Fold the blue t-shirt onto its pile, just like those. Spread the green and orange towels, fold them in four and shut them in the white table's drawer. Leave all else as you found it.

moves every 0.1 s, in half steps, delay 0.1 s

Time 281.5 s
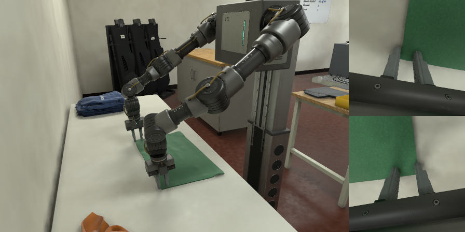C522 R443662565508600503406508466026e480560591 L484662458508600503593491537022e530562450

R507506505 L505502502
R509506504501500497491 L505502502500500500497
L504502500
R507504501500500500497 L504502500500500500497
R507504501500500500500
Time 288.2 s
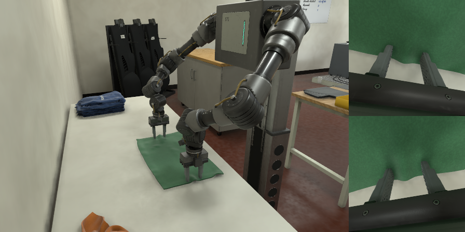C522 R472662574500600500407500463049e486564628 L516662470500600500593500537050e550566426

L502504499500500500504
R500504500500500500504
hold
R500504500502500499490 L499502498499500498490
R500504500502500499490 L499502498499500498490
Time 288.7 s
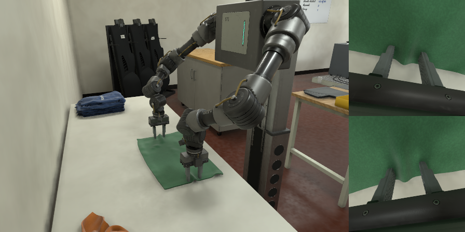C522 R472662574500600500407500463043e486564628 L516662471499600500593500537044e550566426

R500504500500500500490 L499504498500500500490
hold
R500504500500500500504 L502502499500500500503
hold
hold
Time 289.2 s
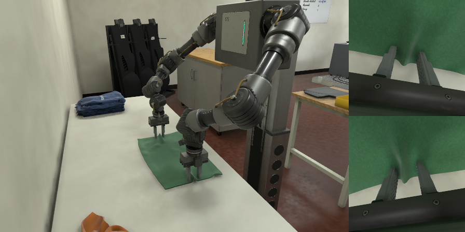C522 R472662574500600500407500463034e486564627 L516662470500600500593500537037e550566426

R500504500500500500492 L500504500499500498490
R502504499500500500490 L500504500499500498490
L500502500500500500495
R500504500500500500503 L502502499500500500504
hold
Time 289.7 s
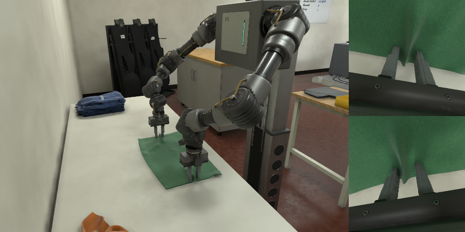C522 R472662574500600500407500463028e486564627 L516662471500600500593500537027e550566426

R500504500500500500496 L499504498500500500495
L499504498500500500490
L500502500500500500490
hold
L500504500500500500503
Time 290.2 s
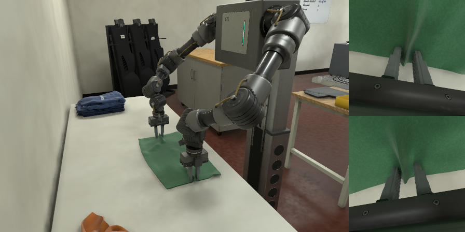C522 R472662574500600500407500463024e486564627 L516662470500600500593500537021e550566426

R500504500500500500492 L500504500500500500496
hold
hold
hold
R500504500500500500493 L501502497499500498492
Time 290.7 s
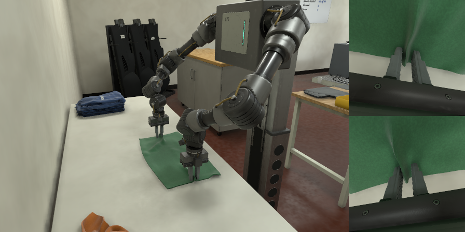C522 R472662574499600500407500463017e486564627 L516662471499600500593500537018e550566426

hold
hold
L500504500
R500504500500500500496 L500504500500500500497
hold
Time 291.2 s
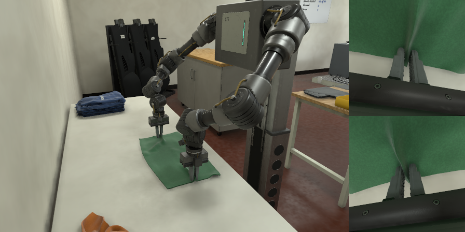C522 R472662574499600500407500463006e486564627 L516662470500600500593500537007e550566426

hold
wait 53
R501484502499500503500 L499482498499500503500
R499464503498500505500 L499464498498500505500
R499454503496502506500 L499454498497500508500
R504452503496502506500 L500454500496502506500
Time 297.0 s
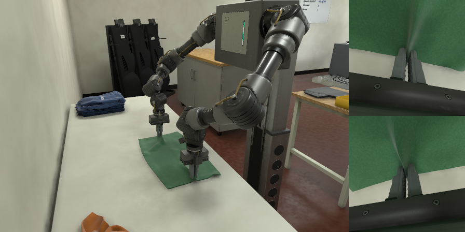C522 R472658574498600499407497463005e486563630 L516658470498600500593502537006e551564424

R505454502497500508500 L500452500496502506500
R503456501497500508500 L498452496496500506500e488474486
R503456501498502505500 L498452496496500506500e483466484
R503454501498502505500 L497454499496502506500e476458483
R504454503497500508500 L497454499496502506500e472454485
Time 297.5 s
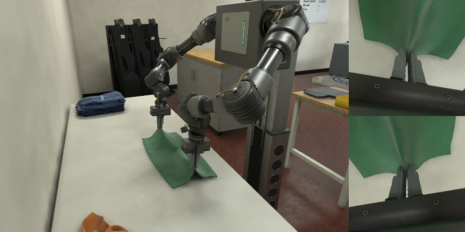C522 R473646575491600497407490464005e485558635 L516645470491600497593509536006e549558420

R502454504497500508500e485468514 L496452497497500508500e471452488
R496452502496502509500e479458511 L491452496497500511500e472450489
R490452498496502513500e478456509 L482454491496502513500e471450492
R487456497497500515500e481460507 L478456491494502514495e471450497
R487458496494500514500e486468507 L478456493494502514500e471450501
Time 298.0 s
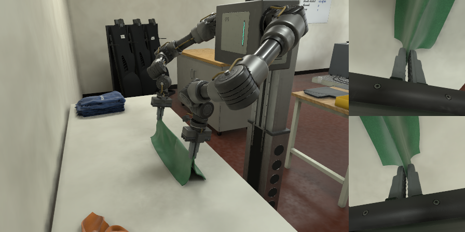C522 R473633575482598493408481466005e481550639 L513633469482598493592519534006e541545417

R487456496494502514500e488468506 L481456494494502514500e470448502
R487456496495502516500e485466501 L481456494494500514500e468448503
R487456496495500516500e487468500 L478456493495500516500e471446508
R486460494494500514500e487470500 L478460491495502516500e476450510
R469472489496500513500 L467472488496502513500e487466505
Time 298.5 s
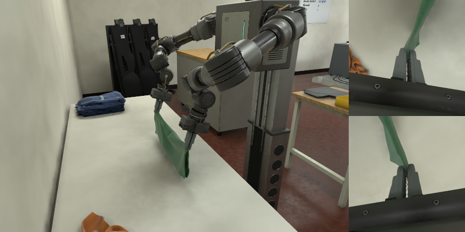C522 R469622574468594489412466468005e477541640 L508621467469594489589533532004e534532418

R452484482497500511500 L453486483495500512500e495482496
R446492478497500508500 L445496481496498509500
R444492479497500508500 L443496480496500509500
R444492479497500511500 L443494480497500511500e513508486
R447492480497500511500 L444494479497500511500
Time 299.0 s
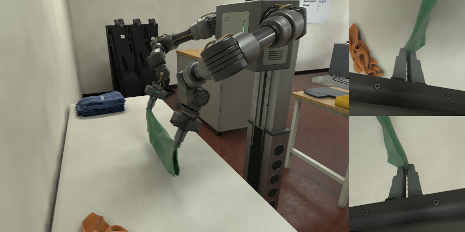C522 R458617569460590486415457469005e475538639 L496617463460590485585543530004e532527418

R447492480496500509500 L447494480497500511500
R450492481496500509500 L451494483498500510500
R468496490 L468496490499500507500
R487498497
hold
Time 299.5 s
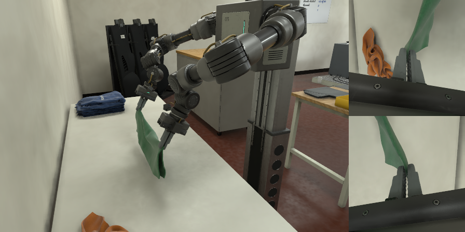C522 R445616565453587483418450470005e475538638 L483616458453587483582550529004e534528416

hold
L502498499
hold
L499500498
L499500498
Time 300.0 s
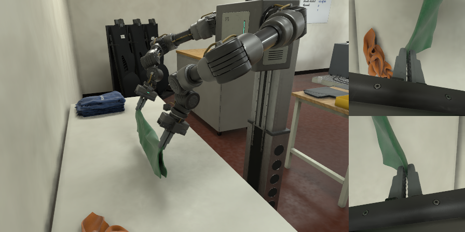C522 R445616565453587483419450470005e475538638 L483616458453587483582550529004e534528416

hold
hold
hold
hold
hold
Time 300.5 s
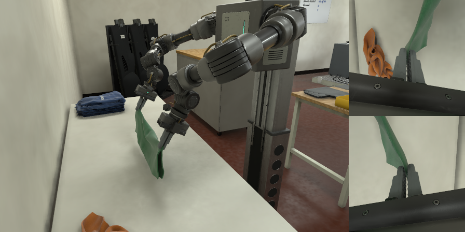C522 R445616565453587483419450470005e475538638 L483616458453587483582550529004e535528416

R500500500
hold
hold
hold
hold
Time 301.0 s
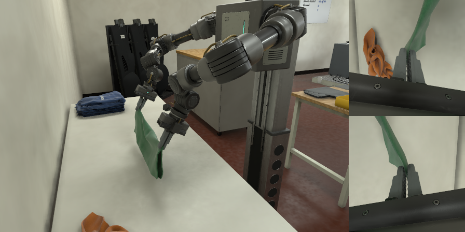C522 R445616565453587483419450470005e475538638 L483616458453587483582550529004e535528416

hold
hold
hold
hold
hold
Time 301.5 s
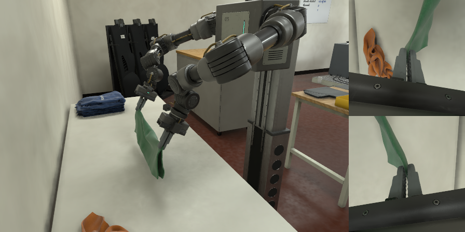C522 R445616565453587483418450470005e475538638 L483616458453587483582550529004e535528416

hold
hold
hold
hold
hold
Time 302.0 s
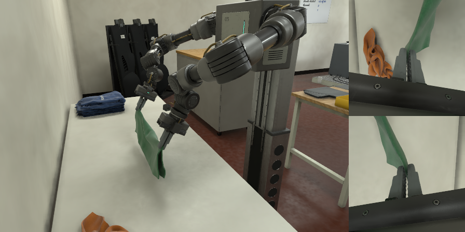C522 R445616565453587483418450470005e475538638 L483616458453587483582550529004e535528416

hold
hold
hold
hold
hold
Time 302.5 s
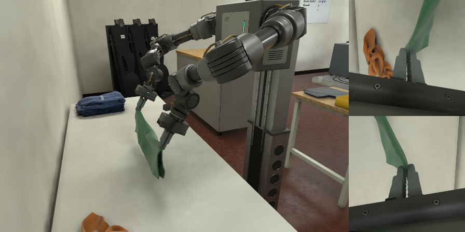C522 R445616565453587483419450470005e475538638 L483616458453587483582550529004e535528416

hold
hold
hold
hold
hold
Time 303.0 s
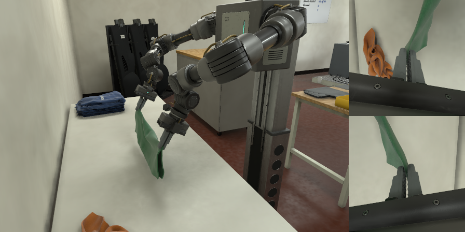C522 R445616565453587483419450470005e475538638 L483616458453587483582550529004e535528416

hold
hold
hold
hold
hold
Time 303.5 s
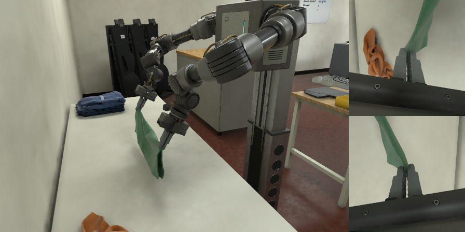C522 R445616565453587483419450470005e475538638 L483616458453587483582550529004e535528416

R509508504499500503500 L509506500499500503500
R518516509 L519512502
R523518511499500503500 L524516503499500503500
R524518512499500503500 L525518505499500503500
R530522514499500503500 L531524509498500505500
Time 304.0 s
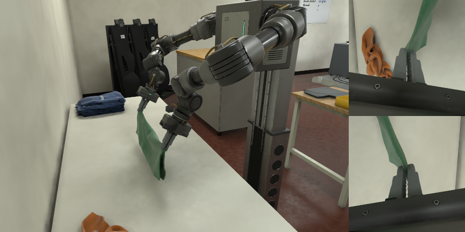C522 R448618566452586483419449471005e477540640 L486618458452586483581551529004e536530415

R535530516498500505500 L535528511498500505500
R539532514496500506500e523520524 L539532514498500505500
R540532513496500506500 L539532511496500506500
R540530513496500506500 L540532513497500508500e511530503
R539532516498500505500 L539532514499500507500e513526503
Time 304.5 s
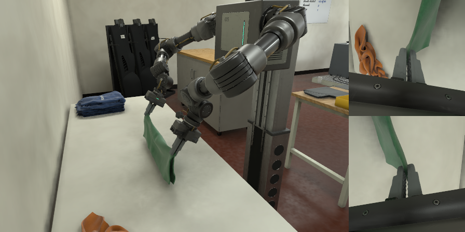C522 R457626570449584481421445472005e482545646 L495626461449584481579555528004e539538415

R540532513498500505500 L539532516498500505500
R540530513497500508500 L542532517498500505500
R540528513 L541532515497500508500
R539528514498500505500 L539530514
R537530510496500506500 L536530513498500505500
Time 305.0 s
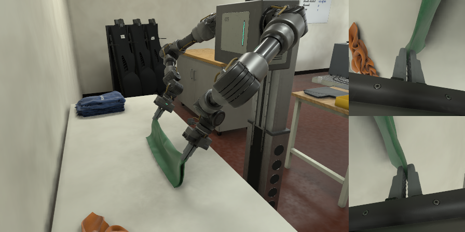C522 R467634574444581480424441473005e489551651 L506635465444580480576559527004e541545417

R535532511496500506500 L535530511498500505500
R532532515497500508500 L537530510496500506500
R532530515497500508500 L539532511498500505500e452508565
R534528514497500508500 L539530511498500505500e455520579
R533526512e538546494 L533526512498500505500e476536568
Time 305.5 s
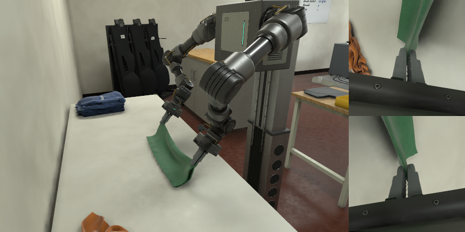C522 R477643577441578479427437473005e493560648 L516643468440577479573563526004e531545429

R535530516498502505500e544546498 L532528515496500505500e507554541
R537530515496502506500e549546500 L537530515496500506500e524560521
R534524510498500505500e544536502 L537524510e523548515
R527520509e536526504 L530518510e517534511
R522518507e525518501 L522516509e514524511
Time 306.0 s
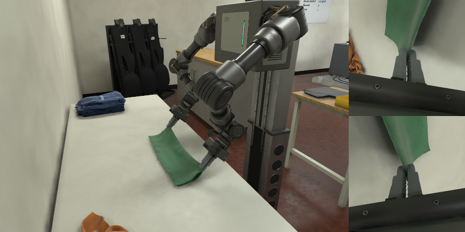C522 R485650581437575477430433475005e504571648 L524649471437574478570567525004e530556441

R519520506 L521516510e514524511
R521518505 L522516507e514524511
R523516506e526516502 L522518507e514524511
R524516508e531516509 L522518507e515524512
R522516509e530512507 L522516509e514522511
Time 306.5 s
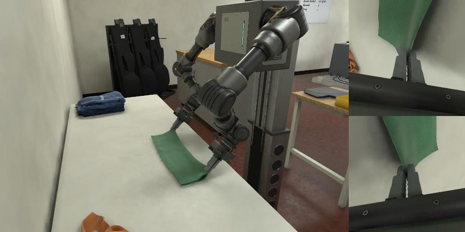C522 R492655582437574477430433475005e510575648 L530654474437574478570567525004e533562444

R514510506 L515510508e511514508
R506504504 Le506506504
hold
hold
R497500499500500500506 L499500498500500500515
